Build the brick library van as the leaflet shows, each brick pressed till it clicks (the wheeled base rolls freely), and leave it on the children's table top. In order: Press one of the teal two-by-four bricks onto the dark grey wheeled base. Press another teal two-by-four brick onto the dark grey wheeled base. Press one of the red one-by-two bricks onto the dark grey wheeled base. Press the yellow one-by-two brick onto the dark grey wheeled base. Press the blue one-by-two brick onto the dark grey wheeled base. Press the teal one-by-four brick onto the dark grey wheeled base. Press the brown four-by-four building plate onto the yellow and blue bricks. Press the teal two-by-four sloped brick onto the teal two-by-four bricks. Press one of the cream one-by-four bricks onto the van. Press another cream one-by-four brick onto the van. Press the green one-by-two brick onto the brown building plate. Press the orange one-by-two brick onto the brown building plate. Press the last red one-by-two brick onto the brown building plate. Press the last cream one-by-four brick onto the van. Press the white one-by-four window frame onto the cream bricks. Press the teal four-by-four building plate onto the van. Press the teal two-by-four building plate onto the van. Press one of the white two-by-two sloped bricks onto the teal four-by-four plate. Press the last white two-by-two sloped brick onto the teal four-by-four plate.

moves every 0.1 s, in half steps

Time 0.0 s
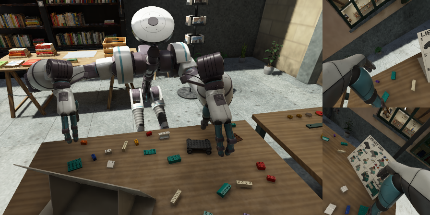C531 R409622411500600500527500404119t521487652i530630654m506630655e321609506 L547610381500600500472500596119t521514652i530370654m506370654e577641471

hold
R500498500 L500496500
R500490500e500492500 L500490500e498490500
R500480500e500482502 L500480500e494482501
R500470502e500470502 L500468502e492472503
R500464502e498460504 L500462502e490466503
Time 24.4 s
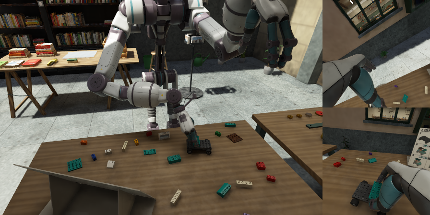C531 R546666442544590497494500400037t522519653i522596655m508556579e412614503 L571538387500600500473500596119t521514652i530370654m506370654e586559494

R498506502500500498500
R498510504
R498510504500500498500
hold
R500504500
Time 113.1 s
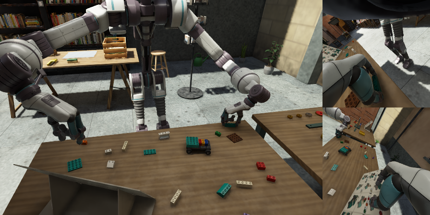C531 R427601370500600500597500474026t522526653i522590655m509554592e356552475 L608675492500600500600500494036t521481653i523404654m509446585e616608593

Lt502469494i503531494m500500496
L498496500t503472495i503528495m500500496
L496480498502500500500t503473495i504526495
L493464493502494500500t502475496i503524496m500499498
L473462467500474500500t502477496i503523496m500499498
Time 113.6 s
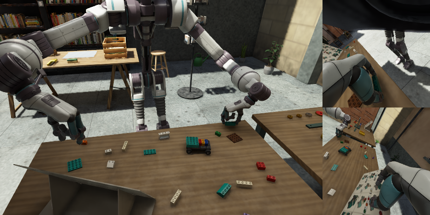C531 R427601370500600500597500474026t522526653i522590655m509554592e356552475 L608672491500600500600500495036t521481653i522404655m509446580e616607593

L451468443500450500500m500499498
L433474423500434500500e462540498
L429472417500426500500e456544498
L424474413498424500500e450546495
L426474411498424500500t501476496i503524496e449546491
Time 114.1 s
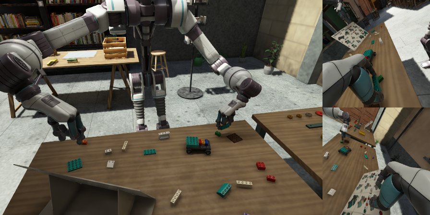C531 R427601370500600500597500474026t522526653i522590655m509554592e356552475 L591664471500600502585499553037t522481653i521404655m509445578e608615592

L424476415496424500500e441548485
L423474417496424500500e434550480
L421470416496426498500e423552469
L421470416498426498500e412552456
L425476423498430498500e404550451
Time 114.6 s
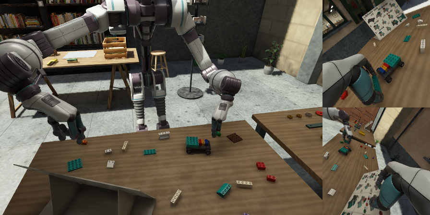C531 R427601371500600500597500474026t522526653i522590655m509554592e356552475 L572658451499600502536498593037t521481653i521404655m509445578e591627584

L434476432496438498500e406544449
L452490449496456498500
L471508469498472498500
L491520485
L500524496498496498500
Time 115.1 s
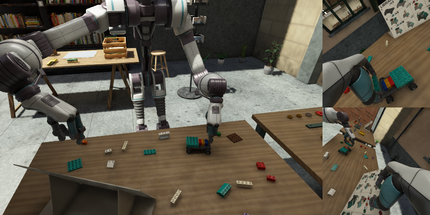C531 R426601370500600500597500474026t522526653i522590655m509554592e355552475 L564658441500600501508499600037t521481653i521404655m509445578e575634575

L502520500
hold
hold
L500500500
hold
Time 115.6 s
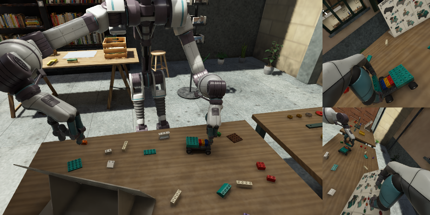C531 R426601370500600500597500474026t522526653i522590655m509554592e355552475 L564660441500600500508500600037t521481653i521404655m509445578e574635576

hold
hold
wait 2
L500508502
L500518502
L500524502
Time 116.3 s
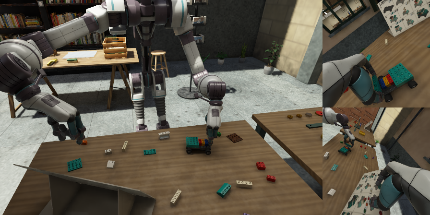C531 R427601370500600500597500474026t522526653i522590655m509554592e355552475 L564662442500600500508500600037t521481653i521404655m509445578e574635577

L500522500
L498516498
L496514500
L496512500
L498510502
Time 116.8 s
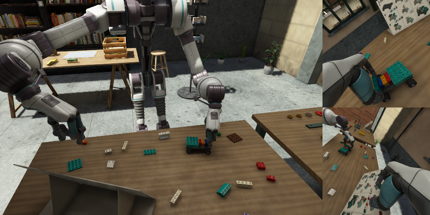C531 R427601370500600500597500474026t522526653i522590655m509554592e355552475 L563666441500600500508500600037t521481653i521404655m509445578e573635578

hold
hold
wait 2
L500502500
L498504498
L498504498
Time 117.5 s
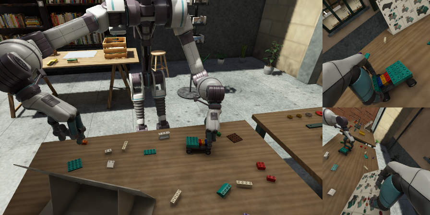C531 R427601371500600500597500474026t522526653i522590655m509554592e355552475 L563666441500600500508500600037t521481653i521404655m509445578e573636578

hold
L500502498
L502502496
L502502500
L502502502
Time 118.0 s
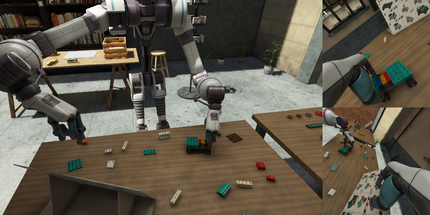C531 R427601371500600500597500474026t522526653i522590655m509554592e355552475 L563667441500600500508500600037t521481653i521403655m509445578e573636578

hold
L500502500
hold
hold
hold
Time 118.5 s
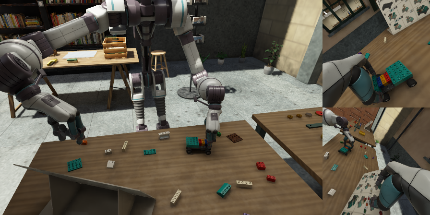C531 R427601371500600500597500474026t522526653i522590655m509554592e355552475 L563667441500600500508500600037t521481653i521404655m509445578e573636578

L500506500
L500510500
L500512500
L502514500
L502516500
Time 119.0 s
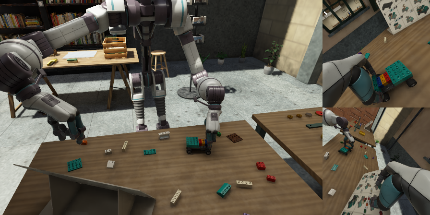C531 R426601371500600500597500474026t522526653i522590655m509554592e355552475 L563667441500600500508500600037t521481653i521404655m509445578e573636578

L500516500
hold
hold
hold
Lt502475496i503525496
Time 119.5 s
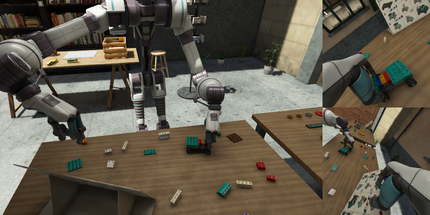C531 R426601371500600500597500474026t522526653i522590655m509554592e355552475 L563668441500600500508500600037t521481653i521404655m509445578e573636578

hold
hold
L502508500t501487499i502513499
L502504498t500501500i500501500
L500502498i500499500
L500500500
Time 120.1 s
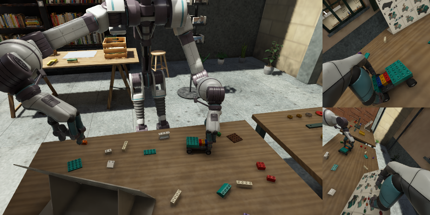C531 R427601370500600500597500474026t522526653i522590655m509554592e355552475 L563668441500600500508500600040t521484653i521402655m509445578e573636578

L500498500t500499500i500499500
L500494500t500501500i500499500
L500482498t500504500i500496500m500500501
L502468496t500508500i500491500m500501507
L502458498t500506500i500493500m500502509
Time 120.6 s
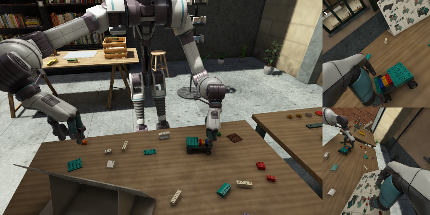C531 R427601370500600500597500474026t522526653i522590655m509554592e355552475 L564663441500600500508500600048t521489653i521395655m509446582e574635577

L500462500i500497500m500502509
L498476502m500500507
Lt501500500m500499505
hold
L500502500t500499500m500499502
Lm500500501
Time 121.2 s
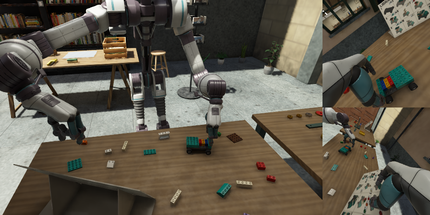C531 R427601371500600500597500474026t522526653i522590655m509554592e355552475 L563659441500600500508500600050t522491653i521394655m509446592e575634576

Lt499500500i501499500
Lt500506501i500493501
Lt500514501i500485500
Lt500519499i500481498
Lt500517498i500485498
hold
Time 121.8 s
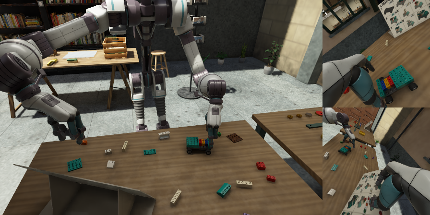C531 R427601370500600500597500474026t522526653i522590655m509554592e355552475 L563659441500600500508500600075t521506653i521376654m509446593e575634576

hold
hold
hold
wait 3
L502484502
L508470505500498500500t500494502i500502501
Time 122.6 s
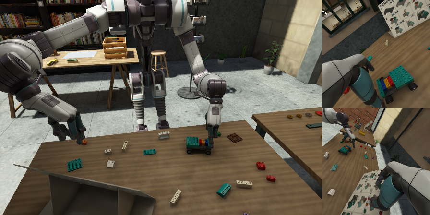C531 R427601370500600500597500474026t522526653i522590655m509554592e355552475 L564657441500600500508500600084t521514652i521373653m509446593e575634575

L538476522500486500500t500490501i500505501
L571500541500474500500t500488501i500508501
L600518553500464500500t500488500i500510500
L612520553500462500500t500490500i500510500
L613526555500460500500t500489500i500510500e497506554
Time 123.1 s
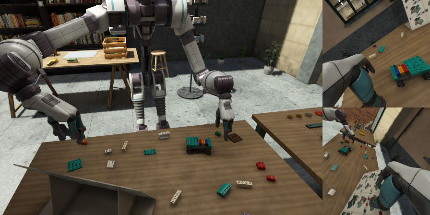C531 R427601371500600500597500474026t522526653i522590655m509554592e355552475 L584658451499600500482500598059t522496653i521387655m509446593e577635585

L611534555502460498500t500490499i500510500e493506552
L603538554502464498500t500490494i500511495e492506547
L594538547500468498500t501494495i501507496e494504540
L559542532500480498500t500492501i501508501m500500499
L523540514t500503504i500500499m500500501
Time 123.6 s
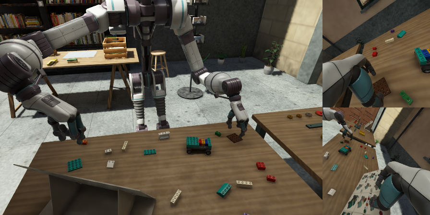C531 R427601371500600500597500474026t522526653i522590655m509554592e355552475 L605666462499600500459500591040t522484649i522400652m509446592e576636596

L502526500500498498500t499501498i500501494m500500501
Lt500500493
L498502500t501490498i501507500m500500498
Lt500500498i500500499m500500499
Lt500501497
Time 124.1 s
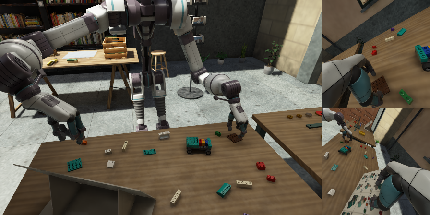C531 R427601370500600500597500474026t522526653i522590655m509554592e355552475 L605670462500600500458500591035t522481648i522404647m509446592e575637597

Lt498503496m500500501
Lt500501498
Li500499500
Lt501501500
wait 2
L502516502
L504532502
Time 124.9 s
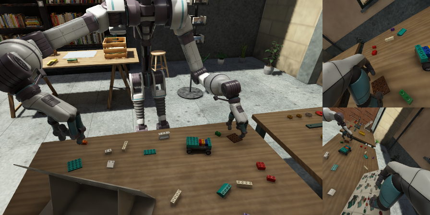C531 R427601370500600500597500474026t522526653i522590655m509554592e355552475 L606670462500600500458500591039t522483645i522401646m509446593e575637597

L504544504
L502540502
L500530500
L500520498
L500514498
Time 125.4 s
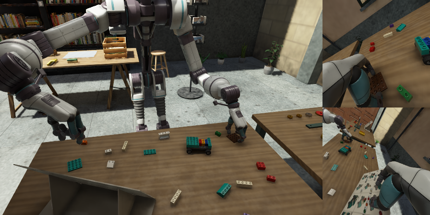C531 R426601371500600500597500474026t522526653i522590655m509554592e356552475 L606678463500600500458500591039t522483645i522401646m509446593e573637598

L500518500t501498497i501502497
Lt502495492i502505492
Lt502494492i502505492
Li501502497
L500504498t499498503i499503503m500500499
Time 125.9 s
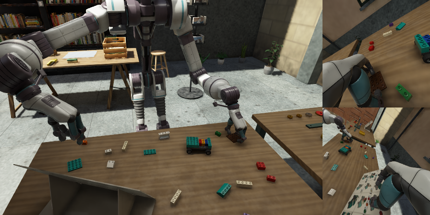C531 R427602370500600500597500474026t522526653i522590655m509554592e355552475 L606680463500600501458499591034t524479637i524403638m509446593e573637598

Lt499498504i500504504m500500497
Li500504502m500501496
Lm500500496
L500504500m500500496
L502496500
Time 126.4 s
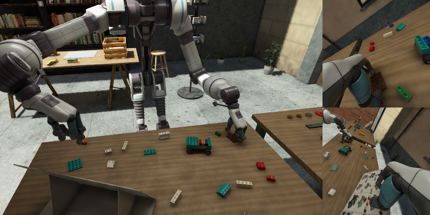C531 R426601371500600500597500474026t522526653i522590655m509554592e356552475 L606679463500600500458500591033t523479640i523404642m509446588e573637598

L502486500
L502476500t500497499i501504499m500500499
L500470498
L500468498t500497499i500503499m500500499
L500472498t500496499m500499498
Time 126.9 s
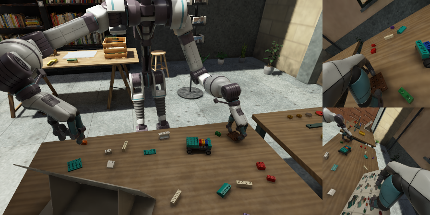C531 R427601371500600500597500474026t522526653i522590655m509554592e355552475 L606673462500600500458500591032t523478640i524406641m509446586e574637597

L498472498500502500500t500495499i500504499m500499497
L496472498i501505498m500499497
L494472499t501494498i501506498m500500497
L492472499502502500500t501493498m500500497
L492472497
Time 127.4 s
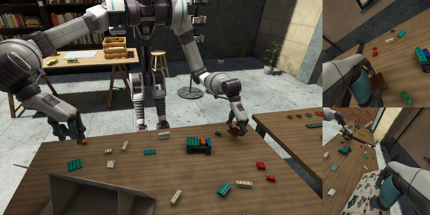C531 R427601370500600500597500474026t522526653i522590655m509554592e355552475 L605666462500600500459500591032t524478640i524406641m509445581e576636596

L490474497500504502500i501507498m500499498
L486476497500504502500
L482474494500506502500
L477468490500506502500
L459466482500512504500
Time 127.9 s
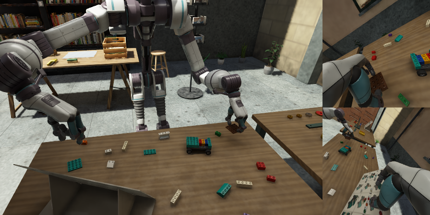C531 R427601371500600500597500474026t522526653i522590655m509554592e355552475 L601659461499600500463500593033t524478640i524406641m509444579e577635594

L430468473499520506500
L409476463497528506500
L399486459497530508500
L398496454499530508500
L398500452499532508500
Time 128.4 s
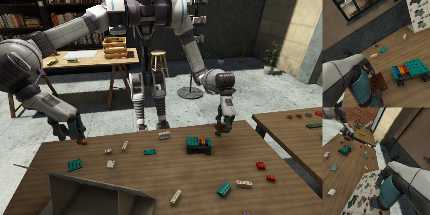C531 R427601371500600500597500474026t522526653i522590655m509554592e355552475 L580654452494600499484500599033t524478640i524406641m509444579e576635586

L400502453499532508500
L406500457499530510500
L421506465499524508500
L448512477499516506500
L475522490500508504500
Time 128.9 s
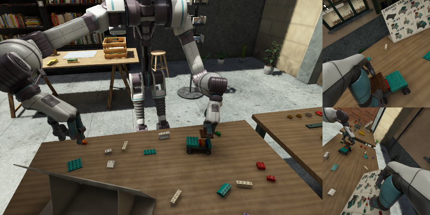C531 R427601370500600500597500474026t522526653i522590655m509554592e355552475 L558655442489599501507499600033t524478640i524406641m509444579e573635575

L494526497
L500524502
hold
hold
hold
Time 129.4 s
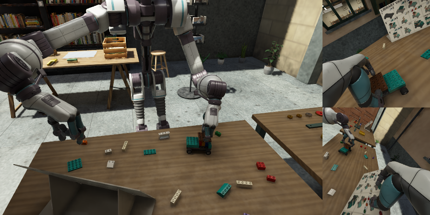C531 R427601371500600500597500474026t522526653i522590655m509554592e355552475 L557659442488599501508500600033t524478640i524406641m509444579e572635576

hold
hold
hold
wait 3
L504500498500504500500
L508500499500506500500
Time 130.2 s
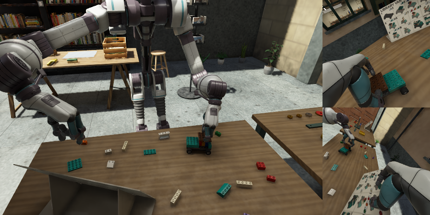C531 R427601370500600500597500474026t522526653i522590655m509554592e355552475 L557659442488599501509500600033t524478640i524406641m509444579e573635576

L508500499
L504502500
hold
L500500500t499493498m500500499
L500498500
hold
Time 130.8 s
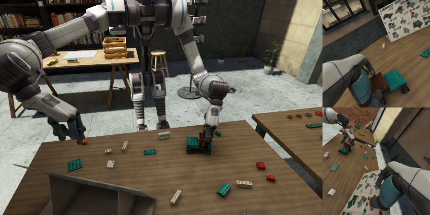C531 R427601370500600500597500474026t522526653i522590655m509554592e355552475 L558659442488599501510500599033t523478640i524406641m509444578e574635576

hold
hold
hold
L498508500499498494500e490504501
L498516498499498490500e486506503
L496522500
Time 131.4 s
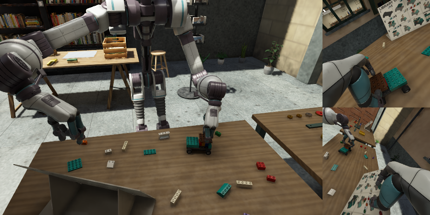C531 R427601371500600500597500474026t522526653i522590655m509554592e356552475 L559661442492600501509500600033t523479640i524406641m509444578e572635576

L500522500
hold
hold
L500500500
L500502500
L500506500
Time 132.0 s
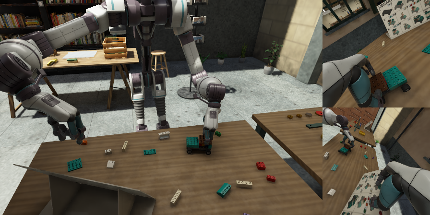C531 R427601370500600500597500474026t522526653i522590655m509554592e356552475 L559664442492600501509500600033t523479640i524406641m509444578e572636577

L500508500
L500508500
L500506498
L498506496
L496506496
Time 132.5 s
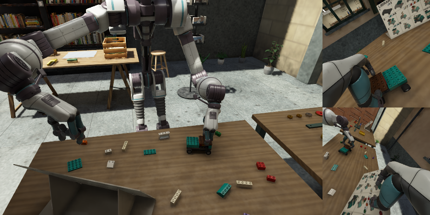C531 R427601371500600500597500474026t522526653i522590655m509554592e356552475 L559665441492600501509500600033t523479639i524407640m509444578e571636577

L496504500
L498504504
hold
L500504500
hold
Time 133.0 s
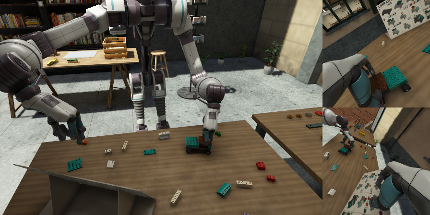C531 R427601371500600500597500474026t522526653i522590655m509554592e356552475 L558665441492600501509500600033t523479639i524407640m509444578e571636577

hold
hold
hold
L500502500
L500500500
L500496500
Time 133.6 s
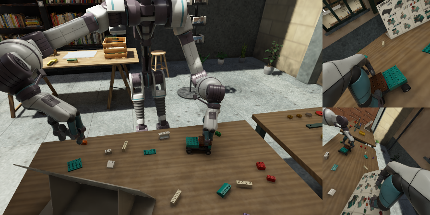C531 R427601371500600500597500474026t522526653i522590655m509554592e356552475 L558665441492600501509500600033t523479639i524407640m509444578e571636577

L500494500t502492499i501507498
L500490500
hold
hold
hold
hold
